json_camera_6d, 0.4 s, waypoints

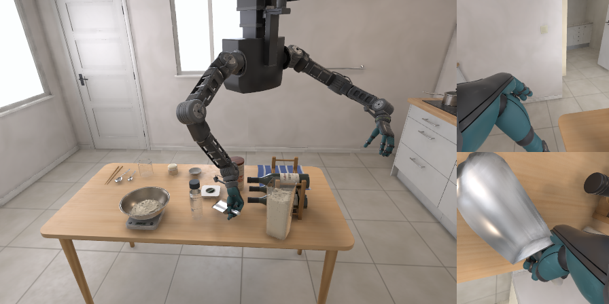R 8 303 1244, -27 76 -60, 63 61 48, 0, tips 16 52 121, 25 52 126, 5 40 119, -10 43 55. L 675 -15 1228, -40 89 23, -13 -30 94, 96, tips 15 12 123, 21 -106 124, 4 -106 125, -13 -107 122. Base. Camera 889, -2 -90 -44
{"right": {"position": [0.008, 0.303, 1.244], "rotation": [-0.724, 0.249, 0.643, 0.634, 0.606, 0.480], "gripper": 0.000, "thumb": [0.016, 0.052, 0.121], "index": [0.025, 0.052, 0.126], "middle": [0.005, 0.040, 0.119], "ring": [-0.010, 0.043, 0.055]}, "left": {"position": [0.675, -0.015, 1.228], "rotation": [-0.908, -0.344, -0.237, -0.134, -0.299, 0.945], "gripper": 0.096, "thumb": [0.015, 0.012, 0.123], "index": [0.021, -0.106, 0.124], "middle": [0.004, -0.106, 0.125], "ring": [-0.013, -0.107, 0.122]}, "base": [0.000, 0.000, 0.000]}

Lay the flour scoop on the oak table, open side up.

{"right": {"position": [0.008, 0.306, 1.245], "rotation": [-0.724, 0.246, 0.644, 0.635, 0.603, 0.483], "gripper": 0.000, "thumb": [0.028, 0.075, 0.107], "index": [0.017, 0.027, 0.112], "middle": [0.005, 0.037, 0.117], "ring": [-0.010, 0.043, 0.056]}, "left": {"position": [0.675, -0.015, 1.228], "rotation": [-0.908, -0.344, -0.239, -0.135, -0.300, 0.944], "gripper": 0.096, "thumb": [0.015, 0.012, 0.123], "index": [0.021, -0.106, 0.124], "middle": [0.004, -0.106, 0.125], "ring": [-0.013, -0.107, 0.122]}, "base": [0.000, 0.000, 0.000]}
